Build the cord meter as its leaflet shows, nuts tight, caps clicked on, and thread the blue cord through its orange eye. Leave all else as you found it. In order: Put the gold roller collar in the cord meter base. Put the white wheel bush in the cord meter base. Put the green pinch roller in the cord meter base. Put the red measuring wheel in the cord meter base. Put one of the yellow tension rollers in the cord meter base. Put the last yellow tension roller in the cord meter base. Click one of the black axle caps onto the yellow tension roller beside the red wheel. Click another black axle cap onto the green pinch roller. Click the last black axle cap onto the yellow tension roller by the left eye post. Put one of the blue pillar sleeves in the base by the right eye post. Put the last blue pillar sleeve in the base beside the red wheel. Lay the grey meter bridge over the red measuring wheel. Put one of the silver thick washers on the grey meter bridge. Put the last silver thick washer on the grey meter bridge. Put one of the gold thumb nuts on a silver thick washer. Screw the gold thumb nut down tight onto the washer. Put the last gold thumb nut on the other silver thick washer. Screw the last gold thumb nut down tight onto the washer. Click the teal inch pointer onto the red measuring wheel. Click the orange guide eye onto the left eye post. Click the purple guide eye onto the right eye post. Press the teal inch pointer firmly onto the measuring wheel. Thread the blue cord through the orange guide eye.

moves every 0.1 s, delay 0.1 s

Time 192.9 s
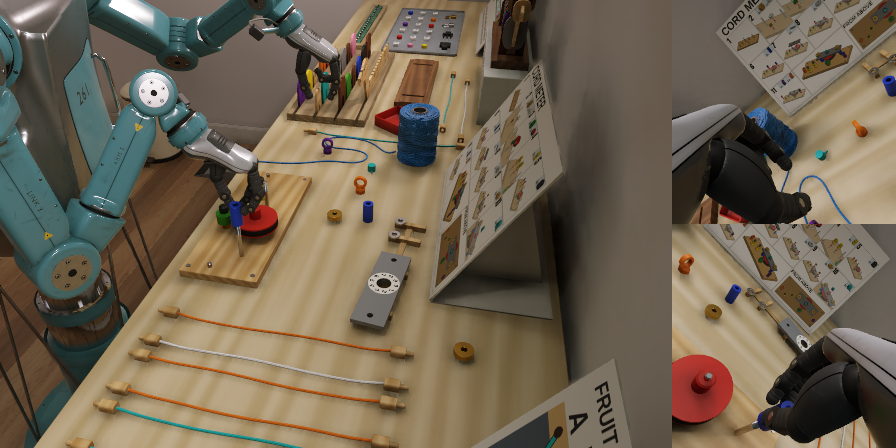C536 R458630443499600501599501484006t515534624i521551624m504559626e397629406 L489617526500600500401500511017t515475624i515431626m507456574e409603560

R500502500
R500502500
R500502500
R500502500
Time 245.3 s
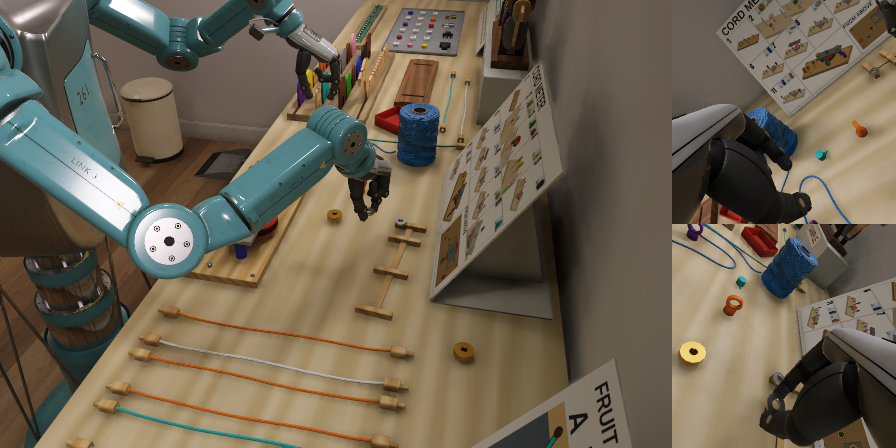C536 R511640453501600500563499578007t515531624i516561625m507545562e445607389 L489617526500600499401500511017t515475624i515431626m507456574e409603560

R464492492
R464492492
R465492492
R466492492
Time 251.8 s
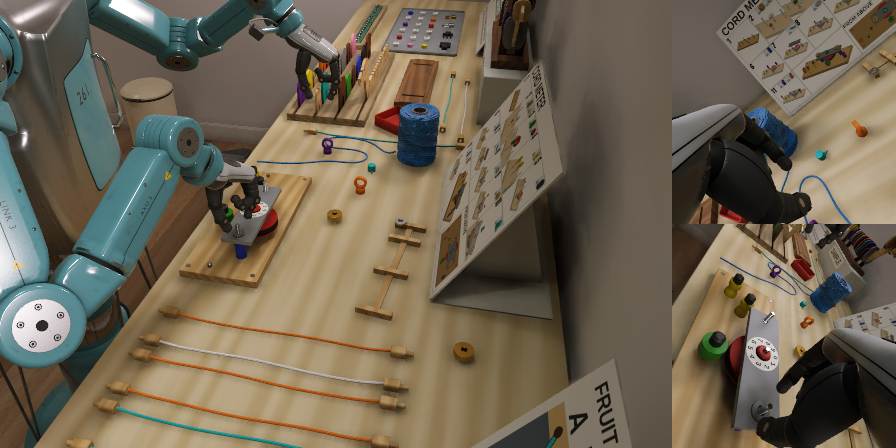C536 R457635441500600500563500578017t515524625i515570625m507543574e415616362 L489617526500600500401500511017t515475624i515431626m507456574e409603560

R535497503
R538499503
R537501505
R535503509
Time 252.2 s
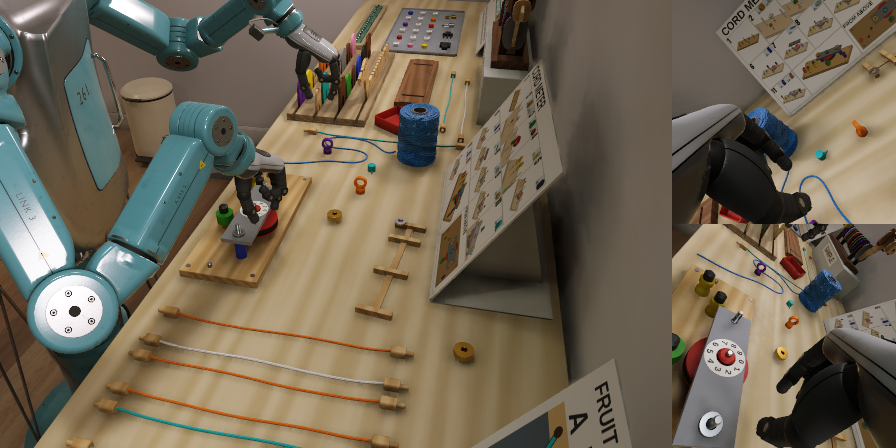C536 R470632442500600500563500578017t515524625i515570625m507543574e424614366 L489617526500600500401500511017t515475624i515431626m507456574e409603560

R534505513
R534507515
R534507515
R534507515
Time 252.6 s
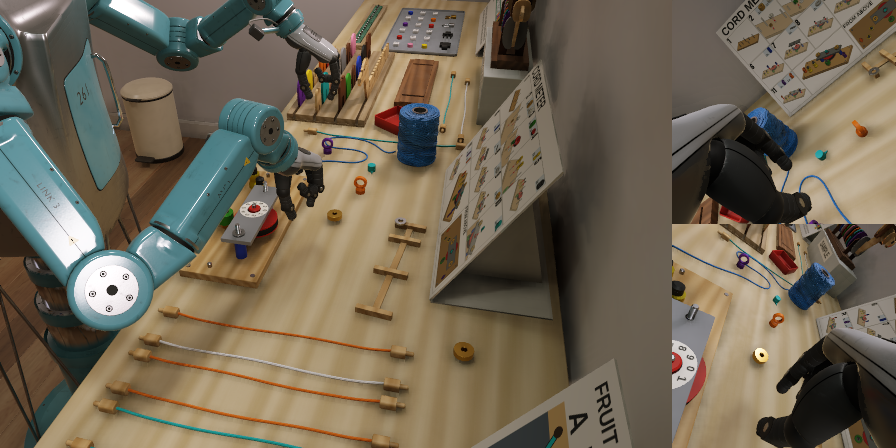C536 R483634447500600500563500578017t515524625i515570625m507543574e433613374 L489617526500600500401500511017t515475624i515431626m507456574e409603560

R534507516
R533507516
R533508515
R533508515500500499500
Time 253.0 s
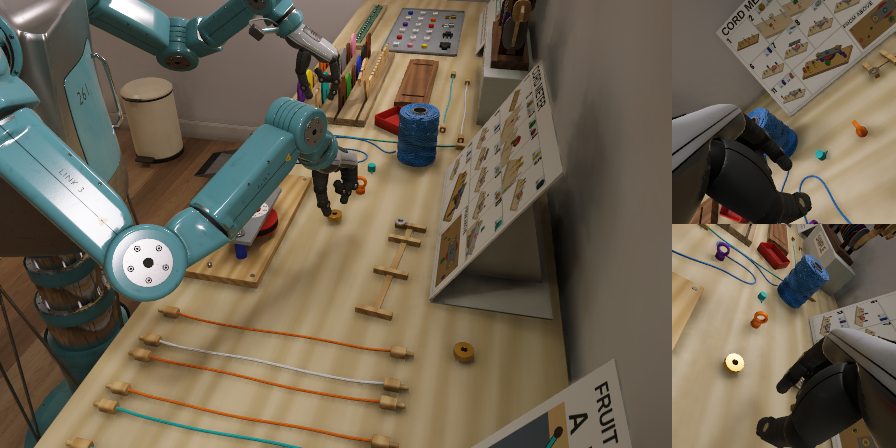C536 R500638455500600500563500578017t515524625i515570625m507543574e440611384 L489617526500600500401500511017t515475624i515431626m507456574e409603560

R533508515
R534507516
R534508515
R533509515
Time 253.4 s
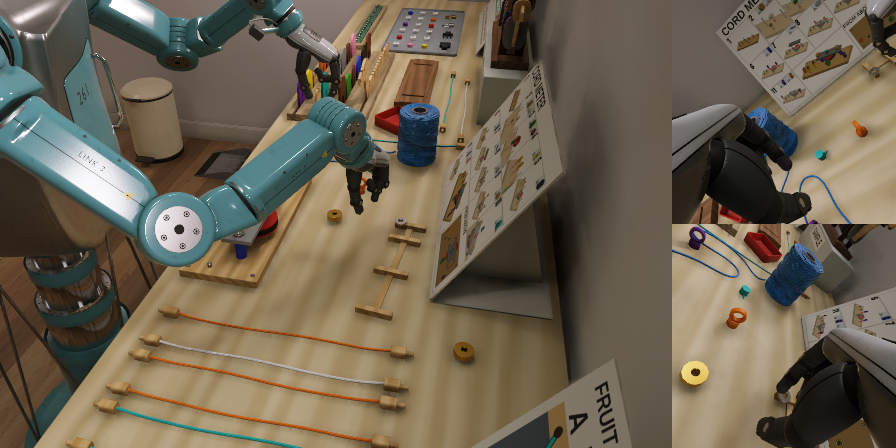C536 R514641461500600500563500578017t515524625i515570625m507543574e448606395 L489617526500600500401500511017t515475624i515431626m507456574e409603560

R528513512
R521517509
R515518505
R510514503
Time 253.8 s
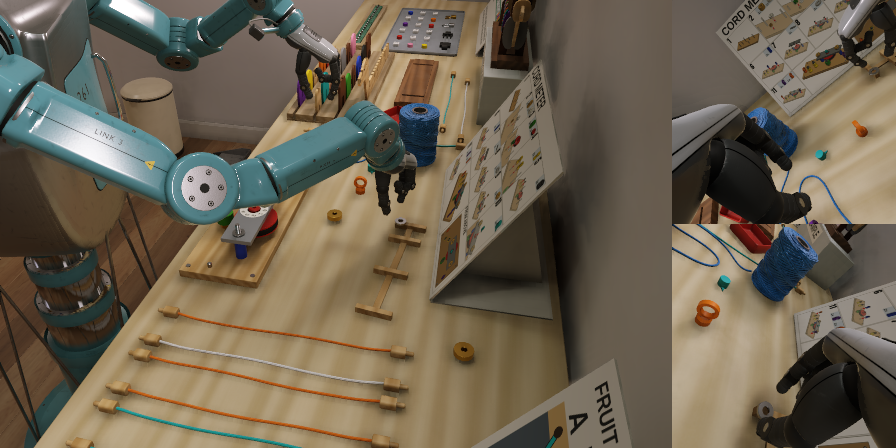C536 R526646467500600500563500578017t515524625i515570625m507543574e454598406 L489617526500600500401500511017t515475624i515431626m507456574e410603560

R505508501
hold
hold
hold
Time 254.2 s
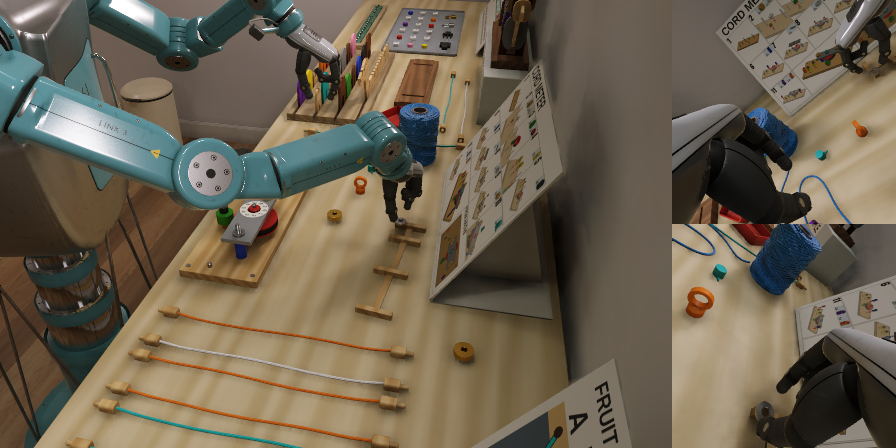C536 R528650468500600500563500578017t515524625i515570625m507543574e454596410 L489617526500600500401500511017t515475624i515431626m507456574e409603560

R501502500
R501503499
R501504499
R500506499
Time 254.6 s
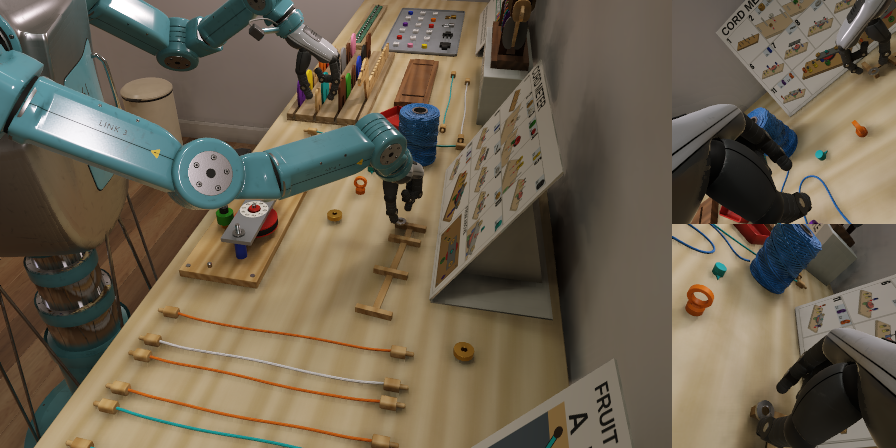C536 R529651467500600500563500578017t515524625i515570625m507543574e454596410 L489617526500600500401500511017t515475624i515431626m507456574e409603560

R500507500
R500507500
R500506500
R500505500
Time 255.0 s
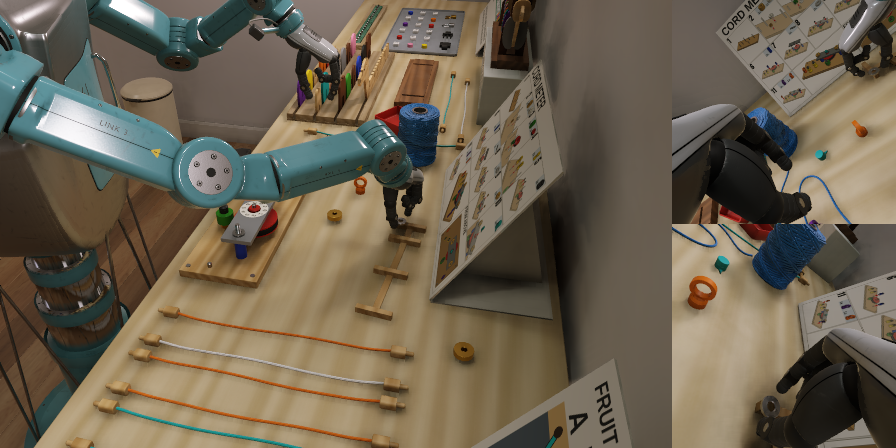C536 R529654467500600500563500578017t515524625i515570625m507543574e454596411 L489617526500600500401500511017t515475624i515431626m507456574e409603560

R500505500
R500503500
hold
hold
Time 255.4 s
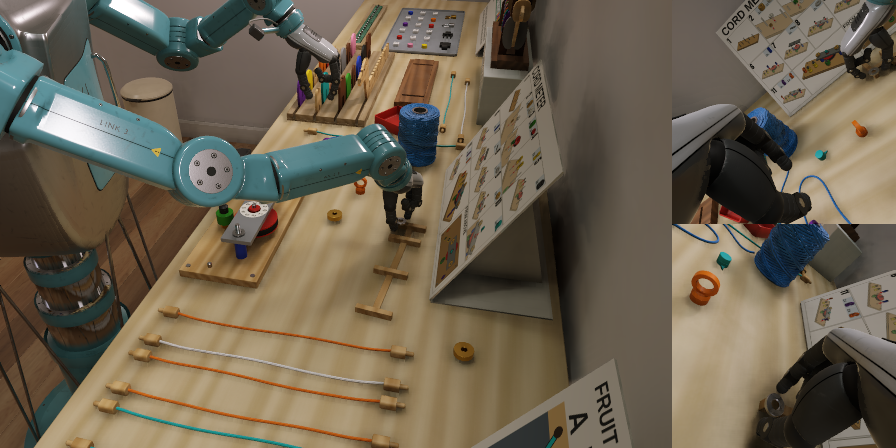C536 R529656467501600500563500578017t515524625i515570625m507543574e454596412 L489617526500600500401500511017t515475624i515431626m507456574e409603560

Rt500505500i500496500
hold
Rt500505500i500496500
Rt500505500i500496500
Rt500504500i500496500
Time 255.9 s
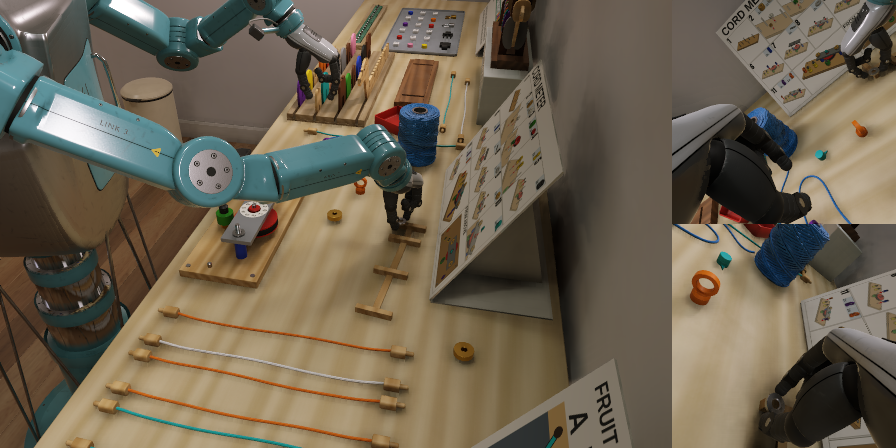C536 R529656467500600500563500578010t515529625i515566625m507543574e454596412 L489617526500600500401500511017t515475624i515431626m507456574e409603560

Rt500505500i500495500
Rt500502499i500498499
Rt501506498i501495498m500500499
Rt501510497i502490497m500500497
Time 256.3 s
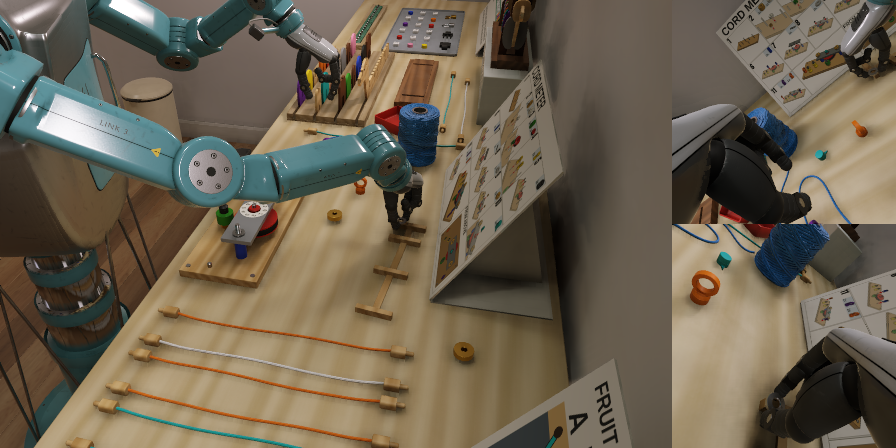C536 R529656467500600500563500578007t515531625i515564625m507543574e454596412 L489617526500600500401500511017t515475624i515431626m507456574e409603560

Rt501512496i502489497
Rm500500497
Rm500500497
Rm500500497
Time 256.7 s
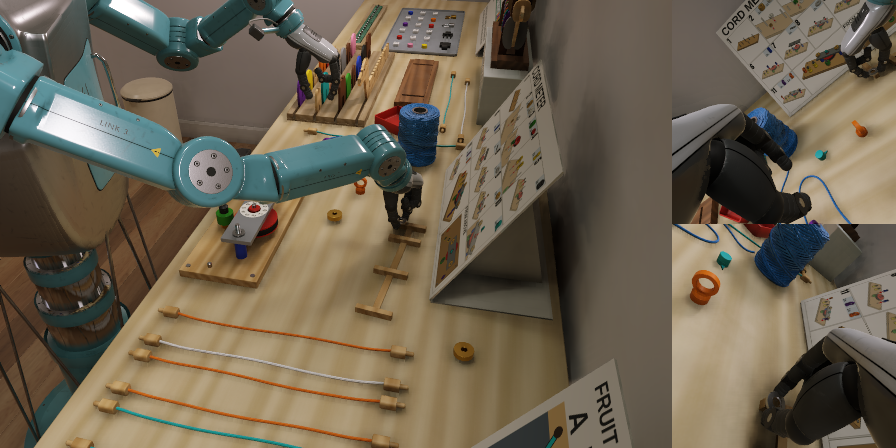C536 R529656467500600500563500578005t515533624i516563625m507543570e454596412 L489617526500600500401500511017t515475624i515431626m507456574e409603560

Rt501510497m500500497
hold
Rm500500497
hold
Rm500500497
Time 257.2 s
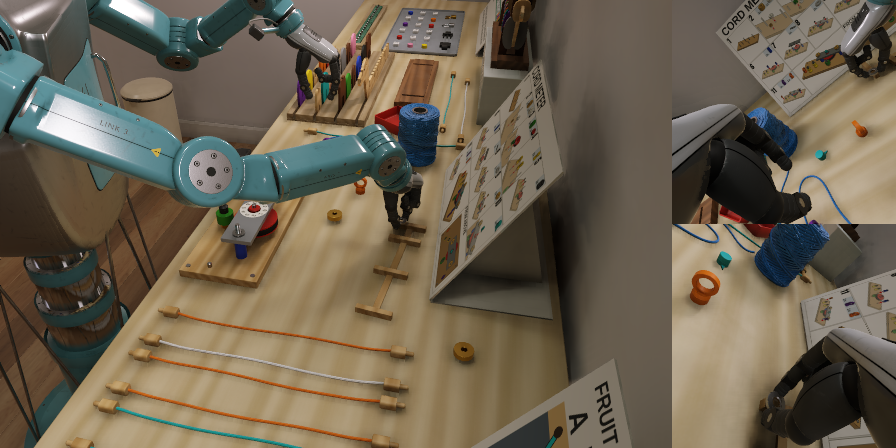C536 R529656467500600500563500578005t515533624i516563625m507543566e454596412 L489617526500600500401500511017t515475624i515431626m507456574e409603560

hold
hold
R500499500m500501499
R500497500
R500495500
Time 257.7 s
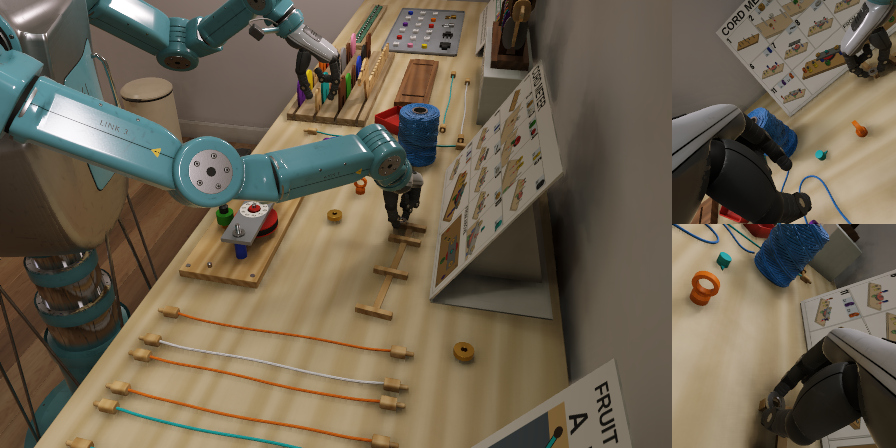C536 R529655467500600500563500578006t515533624i516563625m507544563e454596412 L489617526500600500401500511017t515475624i515431626m507456574e409603560

R500495500
R500494500
R500494500
R500493500
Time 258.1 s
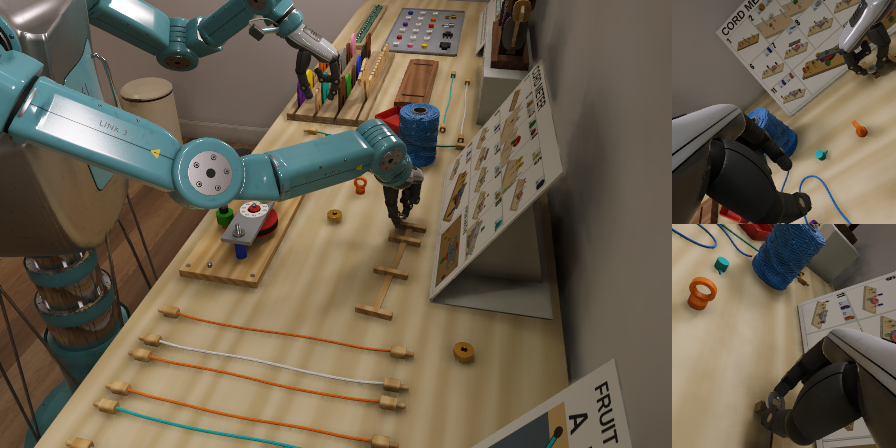C536 R529653467500600500563500578006t515533624i516563625m507544563e454597411 L489617526500600500401500511017t515475624i515431626m507456574e409603560

R500495500
R500497500
hold
hold
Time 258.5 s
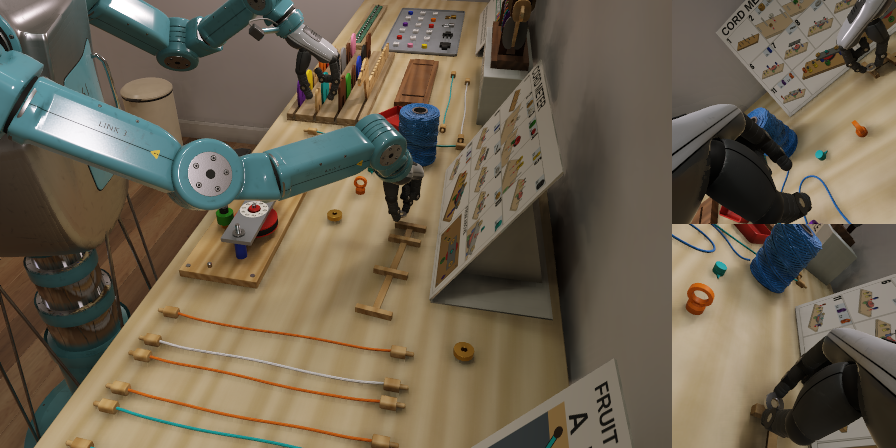C536 R529651467500600500563500578006t515533624i516563625m507544563e454597410 L489617526500600500401500511017t515475624i515431626m507456574e409603560

hold
R494487500
R486475501
R476475502
R469482503
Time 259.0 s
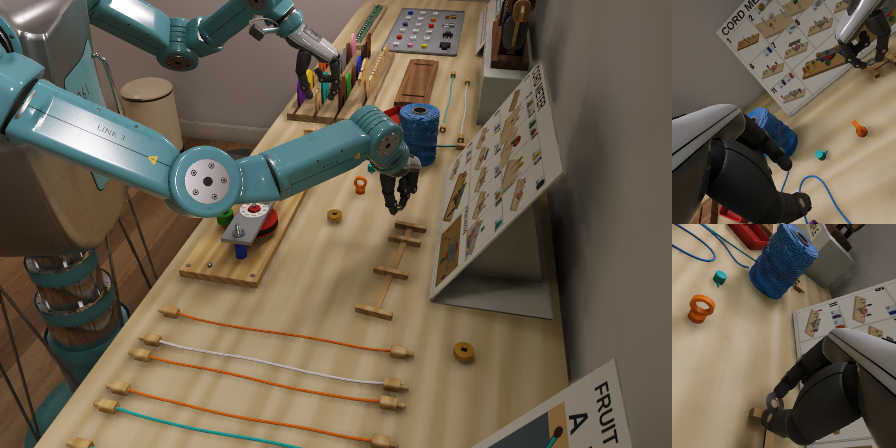C536 R526646467501600500563499578006t515533624i516563625m507544563e453599407 L489617526500600499401500511017t515475624i515431626m507456574e409603560

R465488504
R463490505
R462491505
R463491505
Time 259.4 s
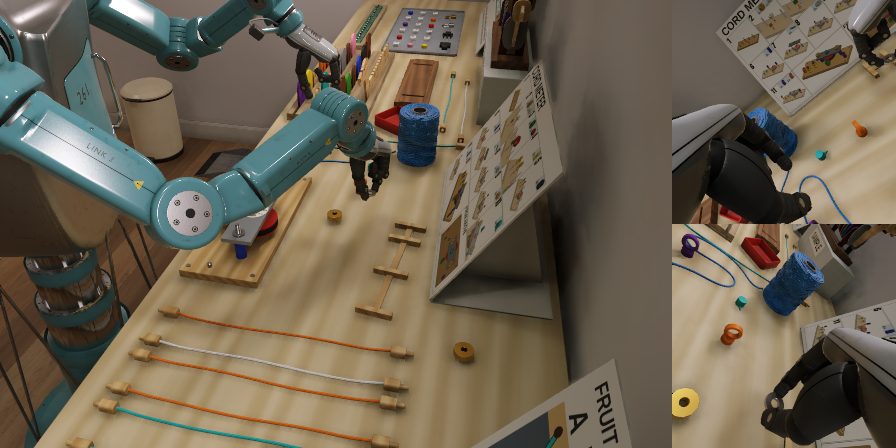C536 R512639469501600500563499578006t515533624i516563625m507544563e448606399 L489617526500600499401500511017t515475624i515431626m507456574e409603560

R463491506
R463490506
R463490505
R463491505
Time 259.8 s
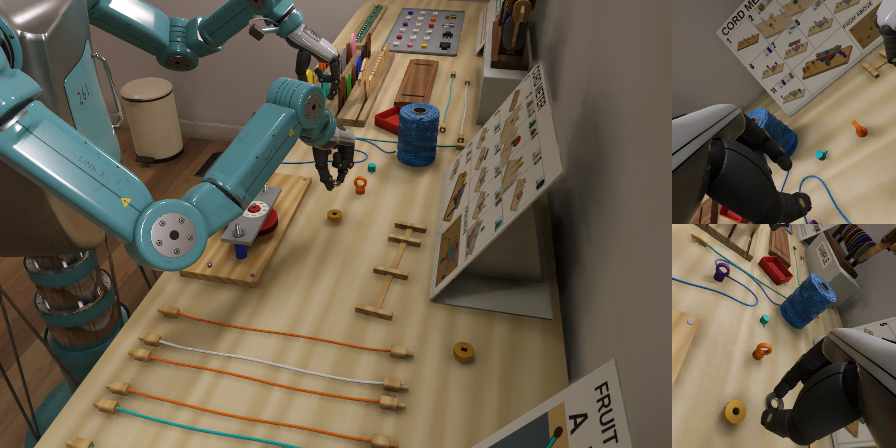C536 R495635471501600500563499578006t515533624i516563625m507544563e442611396 L489617526500600499401500511017t515475624i515431626m507456574e409603560

R463493506
R463495506
R462498507t502510497m500501500
R462500506
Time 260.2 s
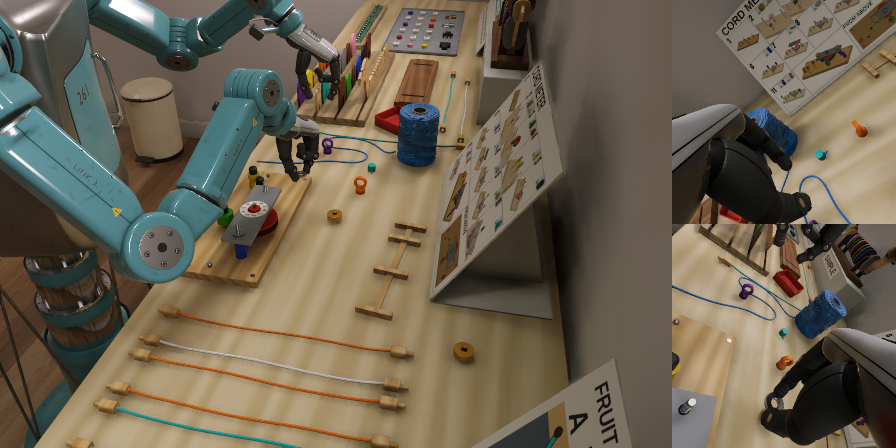C536 R480632473501600500563499578006t515533624i516563625m507544563e437615395 L489617526500600499401500511017t515475624i515431626m507456574e409603560

R467501505
R474503504
R485507503
R494509501
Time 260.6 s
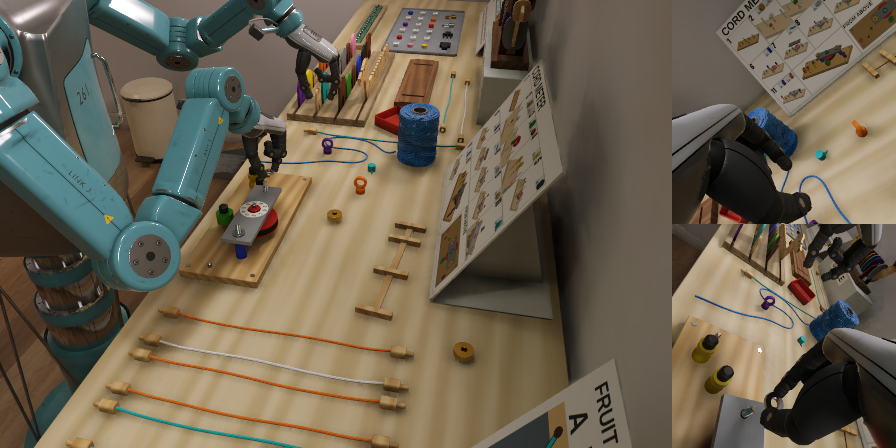C536 R465633475501600500563499578006t516533624i516563625m507545563e431619395 L489617526500600500401500511017t515475624i515431626m507456574e409603560

R499506500
hold
hold
hold
R500501500
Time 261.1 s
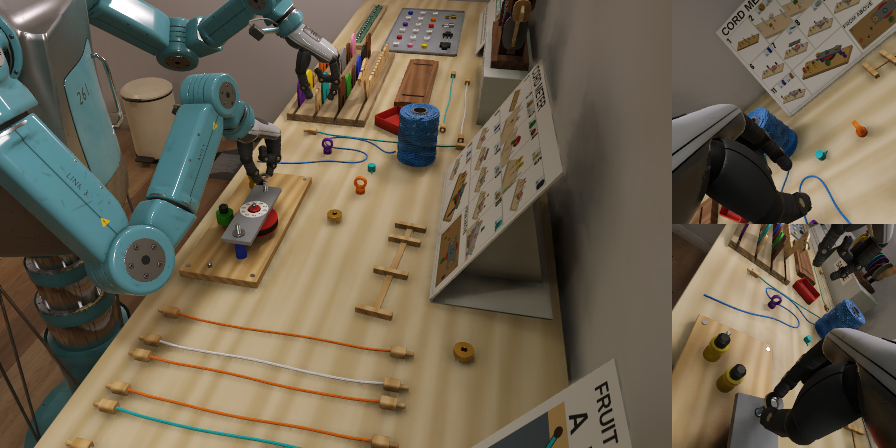C536 R464635475500600500563500578006t516533624i516563625m507545563e430620395 L489617526500600500401500511017t515475624i515431626m507456574e409603560

R501502499
R501503499
R501503499
R501503500
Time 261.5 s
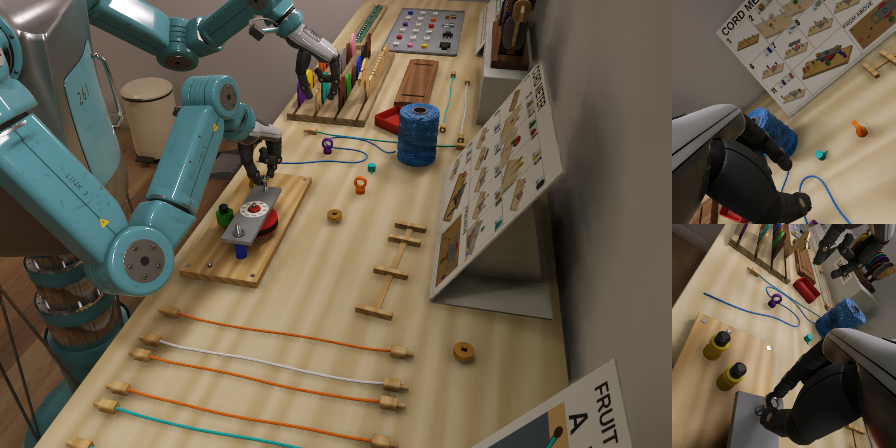C536 R464636475500600500563500578006t516533624i516563625m507545563e429620394 L489617526500600500401500511017t515475624i515431626m507456574e409603560

R500503500
R500503500
hold
R500502500
